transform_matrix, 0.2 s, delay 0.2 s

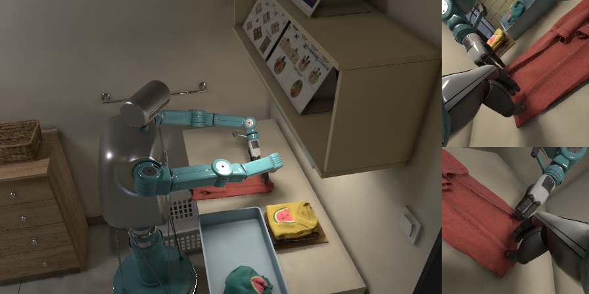R 627 8 46, 1 2 -100, 9 100 2, 30, tips 15 24 124, 21 69 125, 4 69 125. L 607 134 38, 1 -1 -100, -9 100 -1, 30, tips 15 -24 124, 21 -69 125, 4 -69 125. Base. Camera 150 -1434 1378, 14 79 -60, 98 -20 -3
right matrix: -0.996 0.092 0.005 0.627 0.092 0.996 0.018 0.008 -0.004 0.019 -1.000 0.046; gripper: 0.030; thumb: 0.015 0.024 0.124; index: 0.021 0.069 0.125; middle: 0.004 0.069 0.125
left matrix: -0.995 -0.095 0.005 0.607 -0.095 0.995 -0.014 0.134 -0.004 -0.015 -1.000 0.038; gripper: 0.030; thumb: 0.015 -0.024 0.124; index: 0.021 -0.069 0.125; middle: 0.004 -0.069 0.125
base: 0.000 0.000 0.000

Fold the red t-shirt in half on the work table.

right matrix: -0.961 0.275 0.002 0.622 0.275 0.961 0.008 0.004 0.000 0.009 -1.000 0.037
left matrix: -0.995 -0.095 -0.002 0.609 -0.095 0.995 -0.010 0.132 0.003 -0.009 -1.000 0.032
